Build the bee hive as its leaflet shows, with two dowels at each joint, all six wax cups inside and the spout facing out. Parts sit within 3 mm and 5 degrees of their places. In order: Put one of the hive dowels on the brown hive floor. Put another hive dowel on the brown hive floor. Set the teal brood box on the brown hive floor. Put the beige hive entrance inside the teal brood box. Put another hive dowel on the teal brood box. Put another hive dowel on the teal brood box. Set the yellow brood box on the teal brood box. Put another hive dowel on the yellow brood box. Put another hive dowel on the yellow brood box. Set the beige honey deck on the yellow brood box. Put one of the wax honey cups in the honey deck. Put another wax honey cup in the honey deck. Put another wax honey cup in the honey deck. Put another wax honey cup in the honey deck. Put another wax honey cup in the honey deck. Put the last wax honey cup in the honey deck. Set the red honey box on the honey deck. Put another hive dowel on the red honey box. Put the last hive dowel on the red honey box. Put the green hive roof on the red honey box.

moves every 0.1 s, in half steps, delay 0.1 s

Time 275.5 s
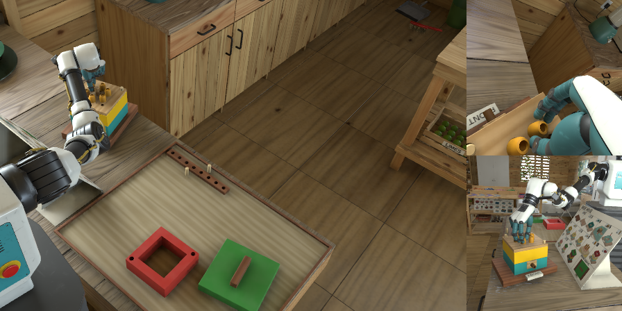C547 R399780587500600500484500599023t514526625i524562625m506565625r490542557l478541552e419750487

R499488496r500499506l501498503
R499478496l501498503
R500462497r500499505
R500448497r500500502l500500502
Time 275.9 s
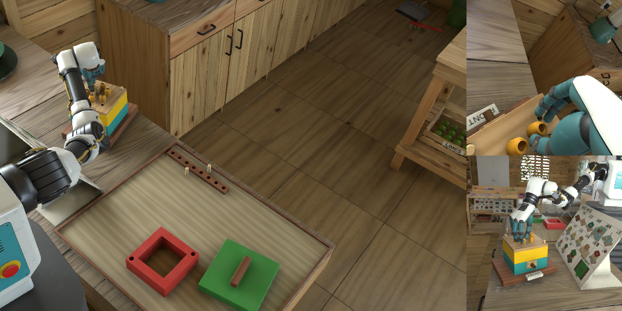C547 R399778587500600500484501599023t515528625i524566625m506565625r490540563l479539556e419750487

R497430497
R496426496r500500501l500500501
R497446497l500500501
hold
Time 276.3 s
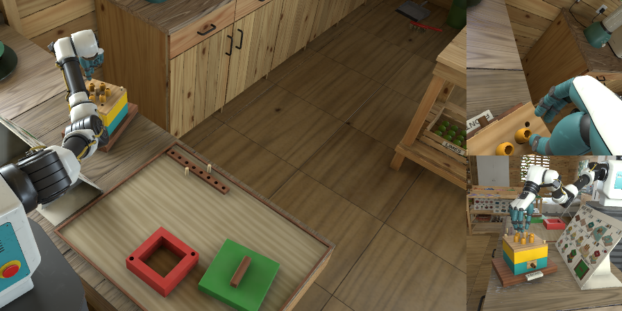C547 R399766587500600500484500599023t515528625i524566625m506566625r490540566l479539558e418746490

hold
R502496496
hold
hold
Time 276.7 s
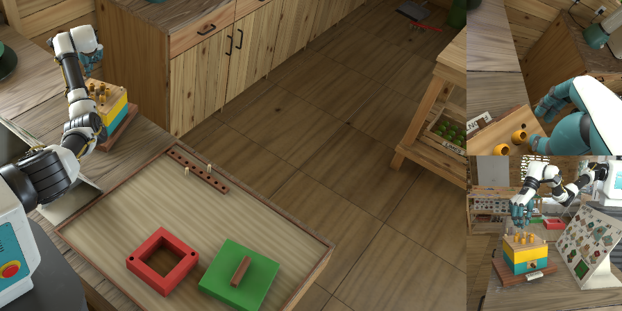C547 R399764587500600500484501599023t515528625i524566625m506566625r490540566l478539559e418744491

hold
hold
B497500501
B490501502
B483502502
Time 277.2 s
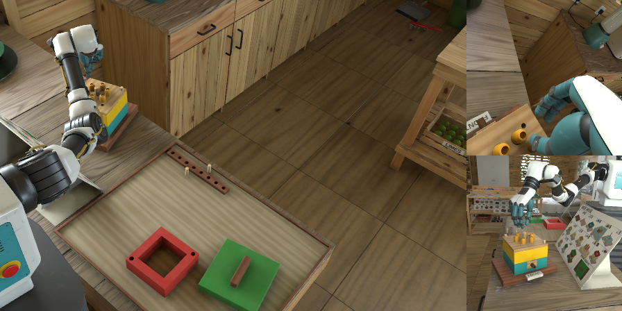C547 R399764587501600499484501599023t515528625i524566625m506566625r490540566l478539559e418744490

B476502503
B469503505
B463504506
B457504506
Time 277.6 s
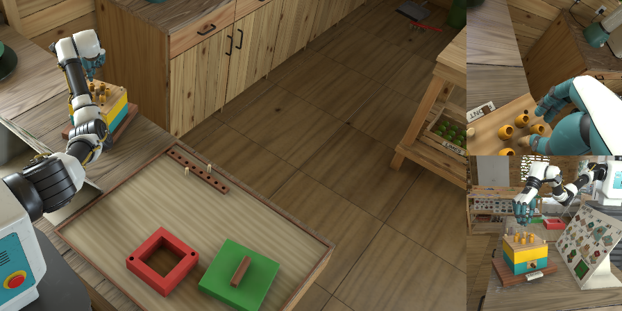C547 R403763579500600500482500598023t515528625i524566625m506566625r490540566l478539559e424745482

B451504507
B447505509
B442505509
B438505509
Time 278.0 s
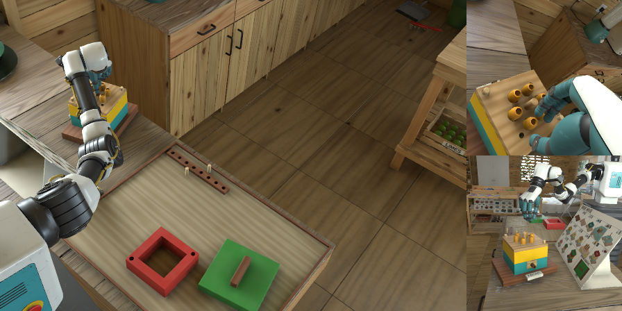C547 R411764563500600499480501598023t515528625i524566625m506566625r490540566l478539559e434745467

R500494494 B435506510
B432506511
B430506511
B429506511
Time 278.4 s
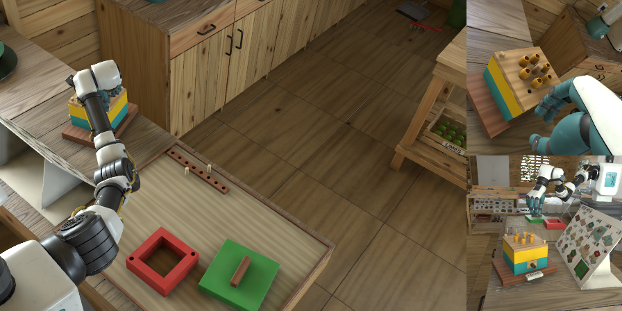C547 R423763541501600500477501597023t515528625i524566625m506566625r490540566l478539559e448745446

B430506511
B429506511
B431506510
B432506510
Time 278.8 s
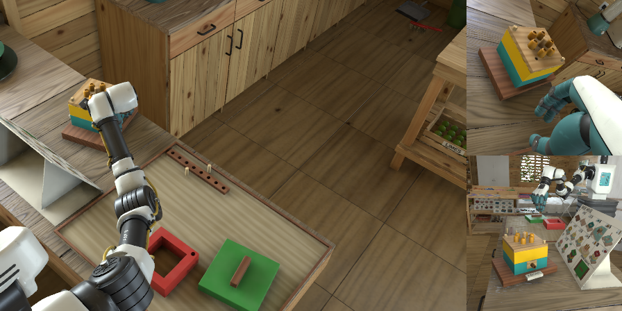C547 R437763517500600500474500597023t515528625i524566625m506566625r490540566l478539559e465744423

B434506510
B436506510
B441506509
B445505509
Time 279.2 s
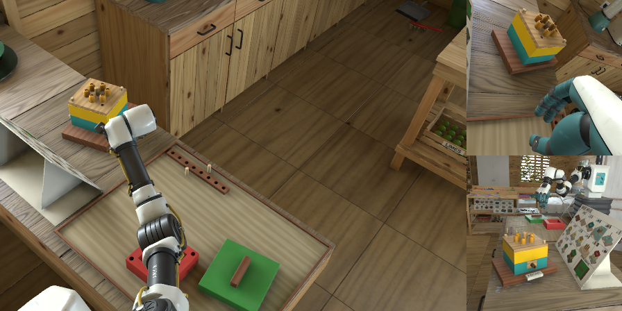C547 R451763496500600500471500596023t515528625i524566625m506566625r490540566l478539559e482744403

B449505508
B456504507
B461503506
B467503505
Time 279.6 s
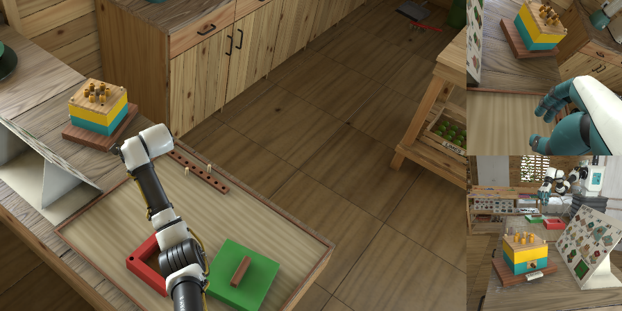C547 R462763479500600500469500595023t515528625i524566625m506566625r490540566l478539559e495744387

B473503504
B480502503
B487501502
hold
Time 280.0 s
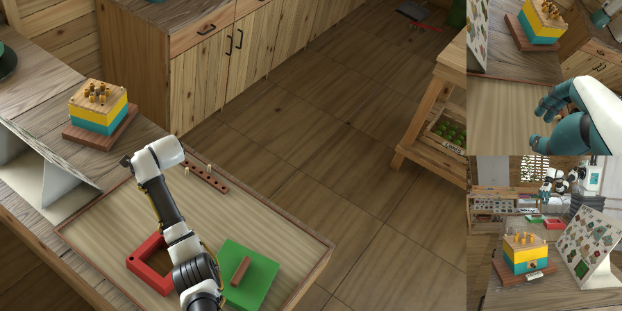C547 R468763470500600500468500595023t515528625i524566625m506566625r490540566l478539559e502744379

hold
hold
hold
hold
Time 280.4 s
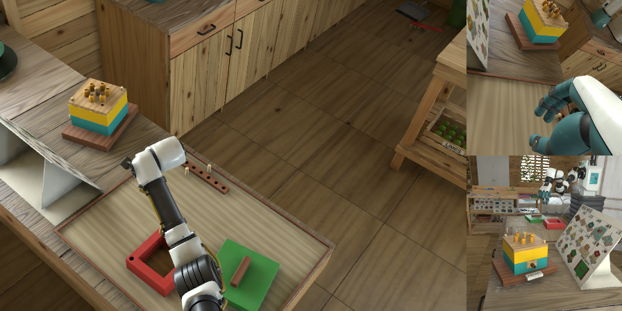C547 R468764470500600500467501595023t515528625i524566625m506566625r490540566l478539559e503744378

hold
hold
hold
hold
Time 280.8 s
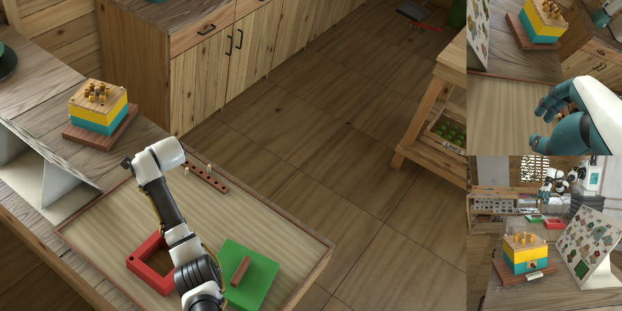C547 R469763470500600500467500595023t515528625i524566625m506566625r490540566l478539559e503745378

R496496464500512500500t500497500i500503500m500503500
R493498428500526500500t500489500i500511500m500512500
R498500406500536500500
R501500403500538500500
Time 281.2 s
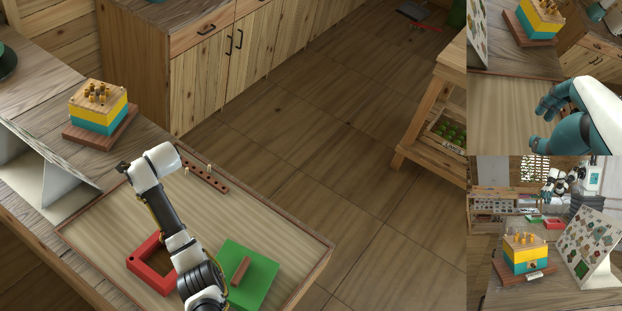C547 R468764463500600500476500597030t515524625i524570625m506570625r490540566l478539559e506750375

R502502408498538501500
R500504412497540499500
R500512419497540499500
R501522425499540498500
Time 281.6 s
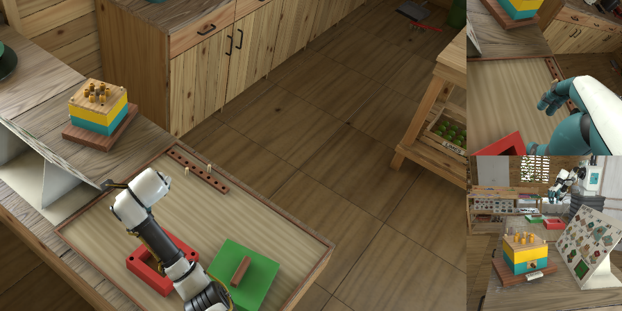C547 R468764445500600500503500600045t515517625i524577625m506577625r490540566l478539559e510760368

R503538431499540498500
R502550437497540499500
R502560444497538499500
R503564446499538498500
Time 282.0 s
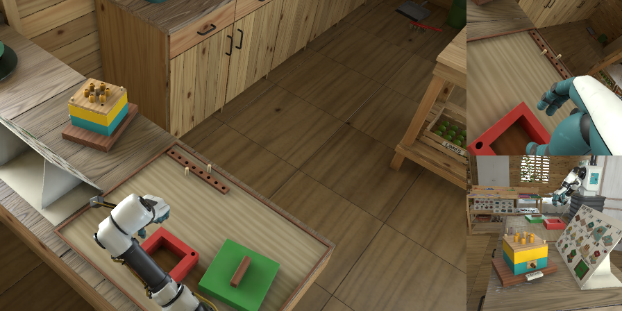C547 R468772431500600500532500595045t515517625i524577625m506577625r490540566l478539559e505769359

R505574446499538498500
R503576450500534500500
R503568465500524500500
R501554480500514500500
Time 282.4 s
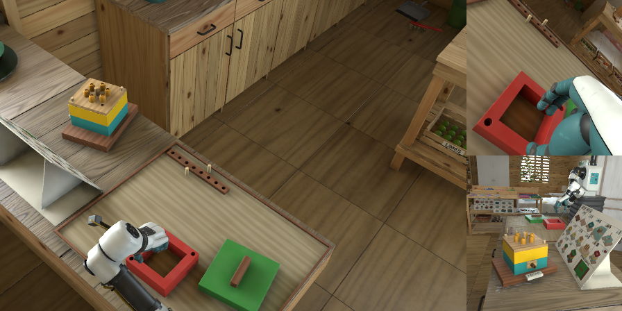C547 R468788420500600499556501583045t515517625i524577625m506577625r490540566l478539559e502778348

R501530490
hold
hold
R499496498
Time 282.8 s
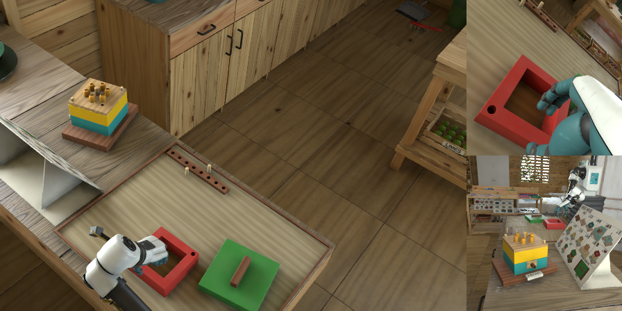C547 R469795418500600499561501579045t515517625i524577625m506577625r490540566l478539559e502780343

hold
R499508498
R497528499
R496544501
R497548502
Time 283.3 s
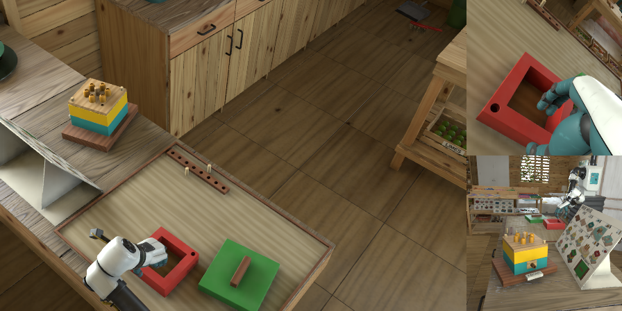C547 R468800418500600499561501580045t515517625i524577625m506577625r490540566l478539559e503781342

R498542501
R500530500
R499518498
hold
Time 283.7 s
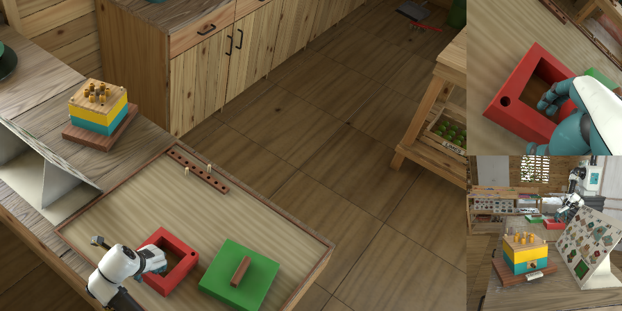C547 R468808419500600499561501579045t515517625i524577625m506577625r490540566l478539559e503782340

hold
hold
Rt502517500i497493501m497491501
Ri498486498m497486496
Ri499485497m498485495
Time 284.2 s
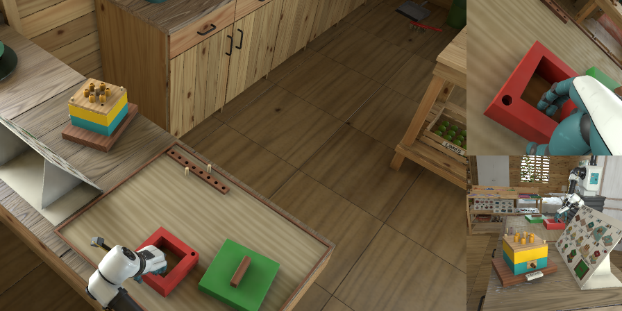C547 R468809419500600499561501580041t515520625i523576626m506576626r490540566l478539559e503782340

Rt501508499i499485496m500486494
Rt501511498i499485495m501486494
Rt501516496i499486495m501487493
Rt500519495i499486494m501487493
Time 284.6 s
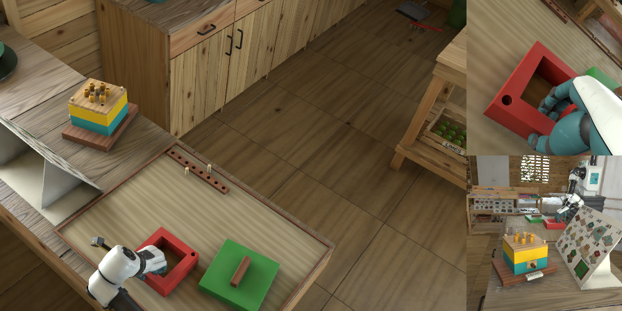C547 R468809419500600499561501580020t517527626i522563624m504562622r490540566l478539559e503782340

Rt500521494i499486494m501487492
Rt499524493
Rt499527493
hold
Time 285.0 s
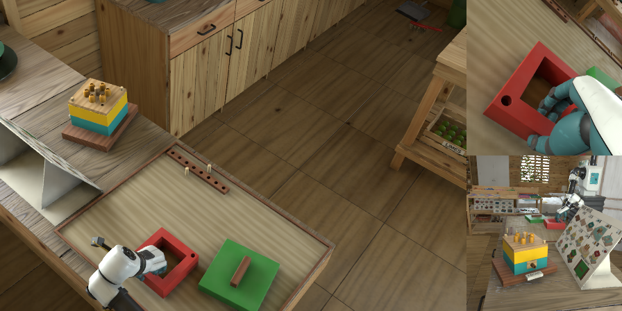C547 R468809419499600499561501580019t517526626i523561623m504560620r490540566l478539559e503782340

hold
hold
R499490498
R499482498
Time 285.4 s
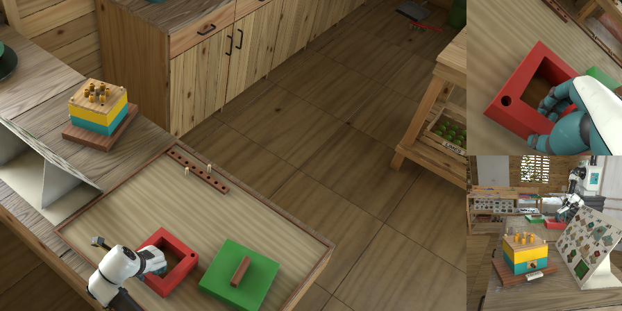C547 R468809419499600499561501579019t517527627i523561623m504561620r490540566l478539559e503782340

R497470499
R497460499
R499448496
R500444493
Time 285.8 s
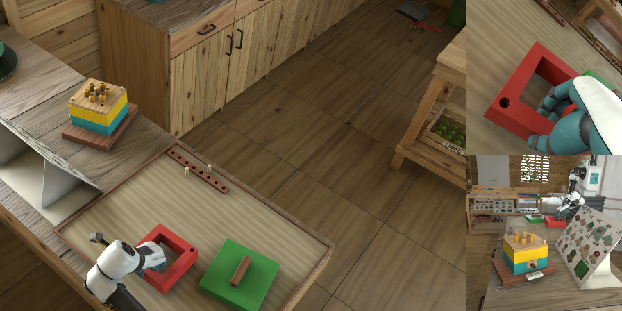C547 R467803419499600499561501579019t516526627i523561623m504561620r490540566l478539559e502781341

R499460496
hold
R501494497
hold
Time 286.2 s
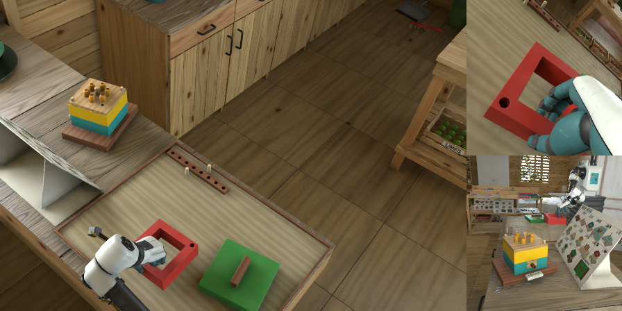C547 R467797418499600499561501580019t516526627i523561623m504560620r490540566l478539559e501780343

hold
R493462512502494499500
R489428527502490499500
R481402536503486501500
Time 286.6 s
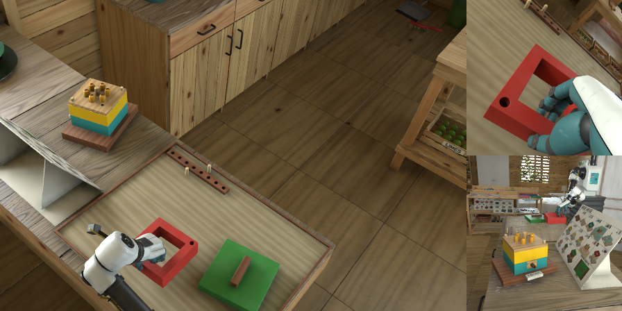C547 R466793420499600499558501581019t516526627i523561623m504560620r490540566l478539559e501779344

R479396538501482502500
R479390540501480502500
R481388544501478502500
R477396553502478503500
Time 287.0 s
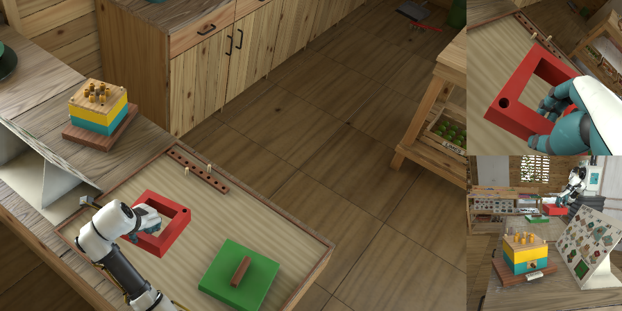C547 R462772429498600499547502588019t516526627i523560623m504560620r490540566l478539559e494770356

R470412567502478503500
R460440586502476503500
R457468598502478503500
R461486597502480503500
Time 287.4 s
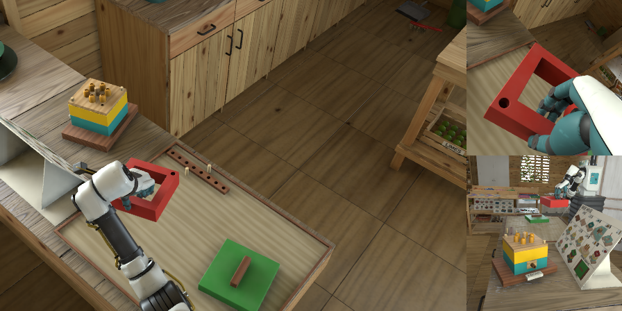C547 R455757445496600498532503595019t516526627i523560623m504560620r490540566l478539559e486756366

R467492591504484502500
R469494577504486502500
R471492562503490501500
R472492549503492501500
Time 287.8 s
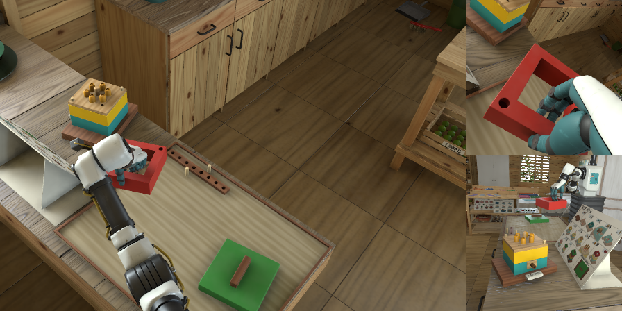C547 R448757464495600497521504598019t515526627i523560623m504560620r490540566l478539559e478739373

R480492528
hold
hold
R502496496
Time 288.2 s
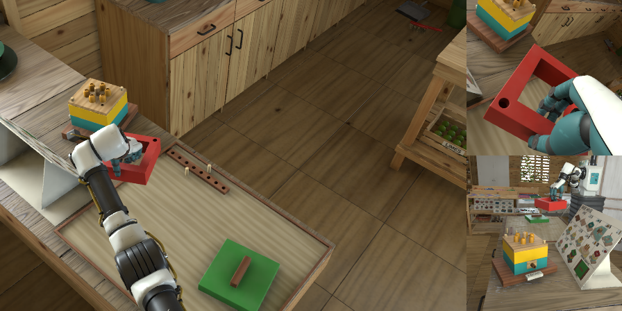C547 R445756470495600497518504598019t515526627i523560623m504560620r490540566l478539559e473727375

R502496496503500501500
hold
hold
hold
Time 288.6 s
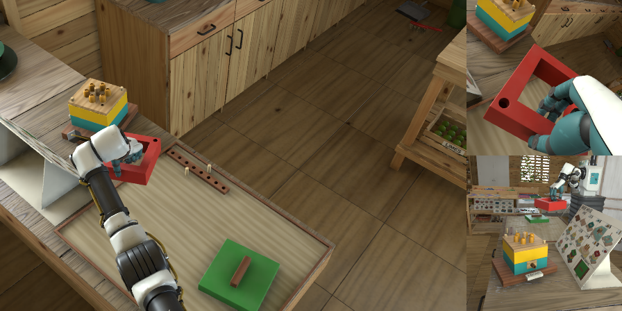C547 R445756470495600497518504598019t515526627i523560623m504560620r490540566l478539559e473728375

B503499499
B508499498
B512498498
B516497497
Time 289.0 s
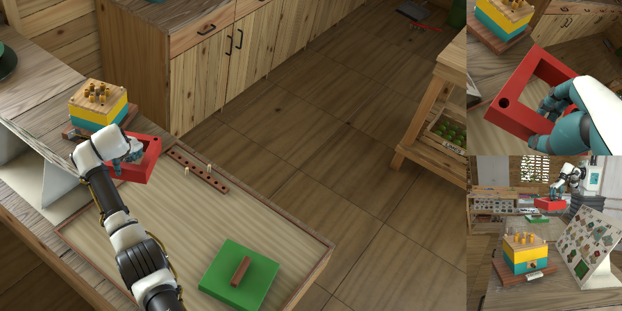C547 R445756471495600497519503598019t515526627i523560623m504560620r490540566l478539559e472728376

B520497496
B524496495
B527496495
B530495494
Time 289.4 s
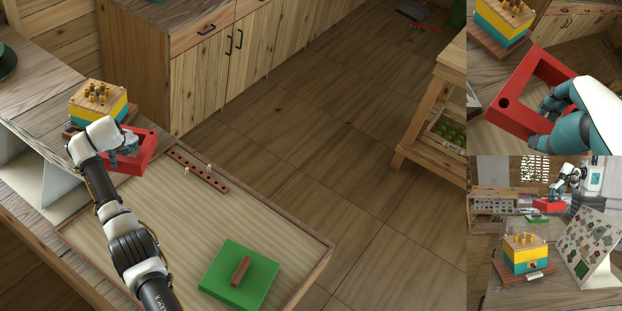C547 R440756479495600497520504598019t515526627i523560623m504560620r490540566l478539559e468728382

B534494493
B537494493
B539494493
B541493492
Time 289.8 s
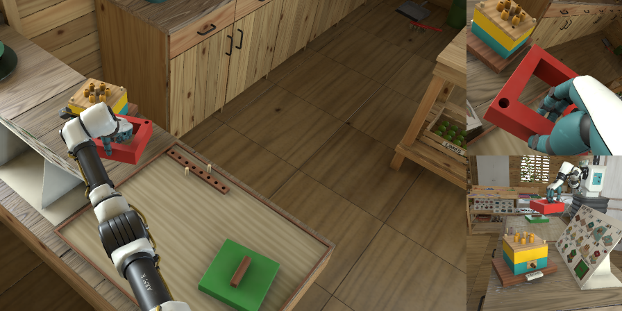C547 R435756492495600497522504598019t515526627i523560623m504560620r490540566l478539559e460728394

B542493492
B545492491
B546492491
B547492491
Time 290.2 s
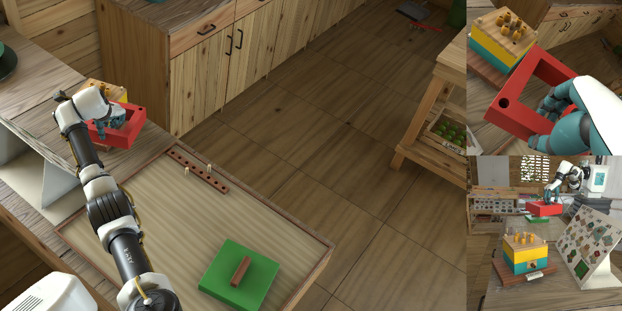C547 R428756507494600498524504597019t515526627i523560623m504560620r490540566l478539559e451728408

B547492491
B547492491
B547492491
B547492491
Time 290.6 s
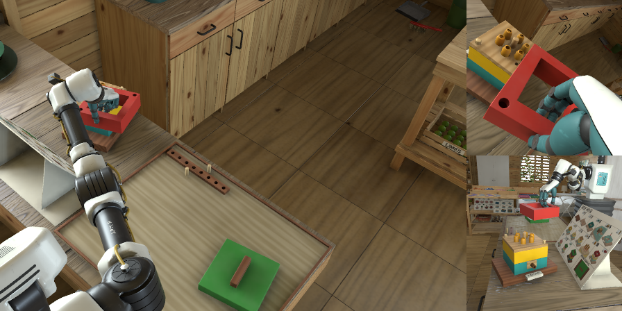C547 R420756524494600498527504596019t515526627i523560623m504560620r490540566l478539559e441728425

B545493491
B544493491
B542493491
B539493492
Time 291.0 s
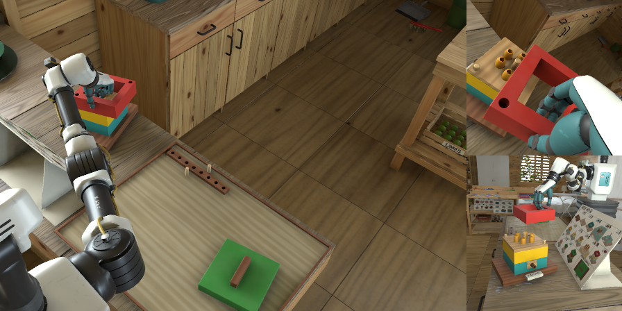C547 R414756541494600498530504595019t515526627i523560623m504560620r490540566l478539559e432728441

B537494493
B535494494
B531495494
B528495494
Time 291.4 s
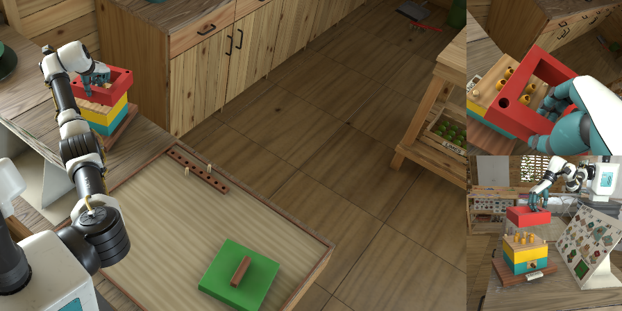C547 R409756555494600498532504595019t515526627i523560623m504560620r490540566l478539559e424728455

B525496495
B520497496
B517497497
B513498497
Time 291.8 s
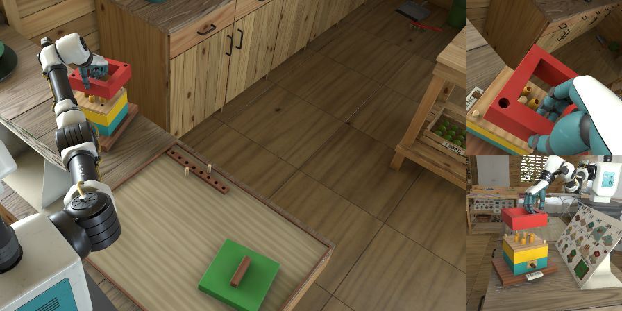C547 R406757563494600498533504594019t515526627i523560623m504560620r490540566l478539559e420728464

B509499498
hold
hold
hold
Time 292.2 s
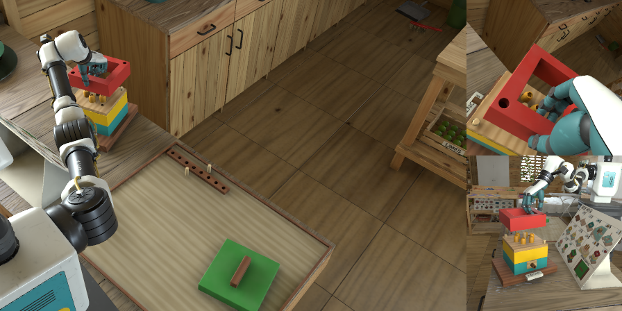C547 R405756566494600498533504594019t515526627i523560623m504560620r490540566l478539559e418728467

hold
hold
hold
hold
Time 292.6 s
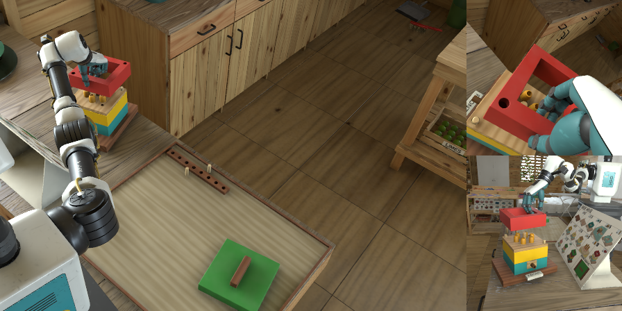C547 R405756565494600498533504594019t515526627i523560623m504560620r490540566l478539559e418728467

hold
hold
hold
R493508493503500500500
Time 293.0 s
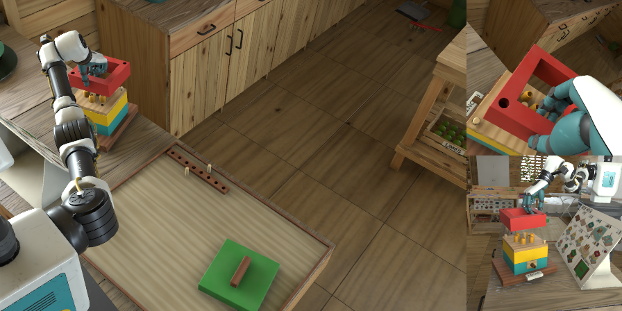C547 R405756566494600498533504594019t515526627i523560623m504560620r490540566l478539559e418728467

R486522494507498502500
R479534495507498502500
R480534496507498502500
R486532497
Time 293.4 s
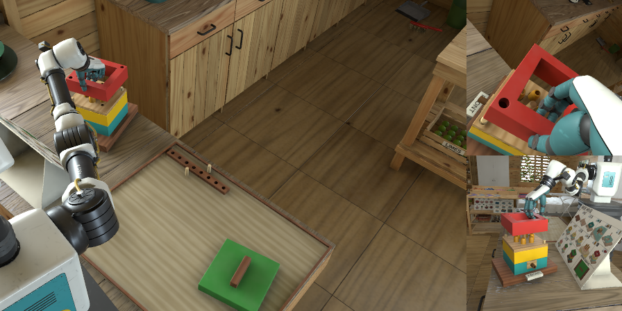C547 R402762566493600501532501595019t515526627i523560623m504560620r490540566l478539559e418732466

R496530496
R499522496
R500514494501500501500
R500504494
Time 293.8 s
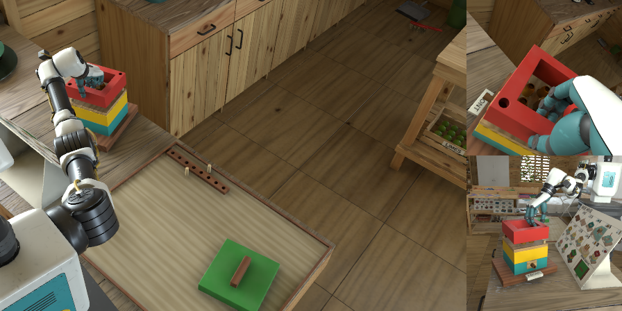C547 R401769566493600502532501595019t515526627i523560623m504560620r490540566l478539559e418736464

hold
hold
hold
hold
